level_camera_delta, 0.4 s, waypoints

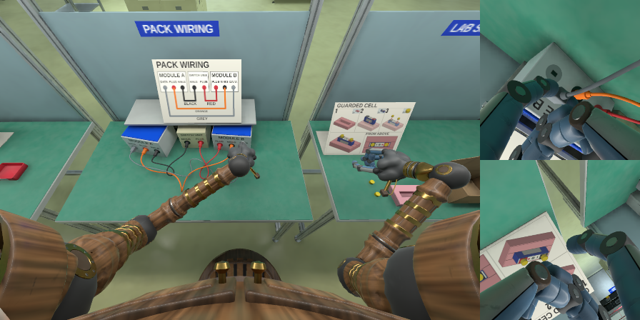R 540 672 443, -31 70 65, -30 -72 63, 0, tips 0 35 114, 25 0 179, -1 -8 139, -25 0 179. L 14 760 555, 6 69 72, -6 72 -69, 0, tips 0 -34 115, 16 0 182, -1 8 140, -16 1 181. Base. Head 0 56. Camera 877, 0 83 56, 100 0 0

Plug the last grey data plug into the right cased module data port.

R500500500t500500507i500500500m501492488r500500501 L502540519498503505500t500500507i489500495m500508487r512500494 B500500500
